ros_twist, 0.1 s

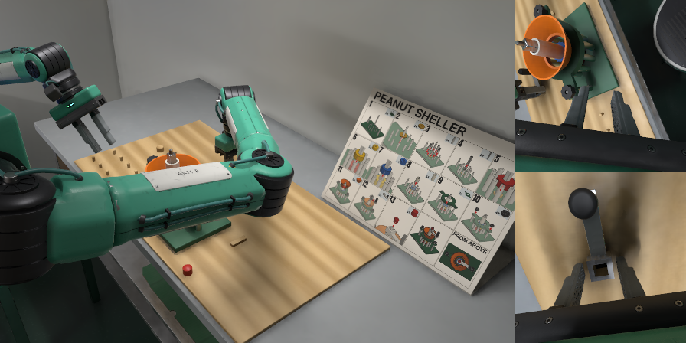R 696 -38 30, 0 0 -100, -99 13 0, 42. L 413 116 178, 16 -53 -83, -62 61 -50, 30. Camera -71 -777 723, 63 55 -54, 66 -75 1

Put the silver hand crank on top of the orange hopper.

right_twist: {linear: {x: 0.000, y: 0.000, z: 0.000}, angular: {x: 0.00, y: 0.00, z: 0.00}}
right_gripper: {position: 0.052}
left_twist: {linear: {x: 0.000, y: 0.000, z: 0.000}, angular: {x: 0.00, y: 0.00, z: 0.00}}
left_gripper: {position: 0.030}
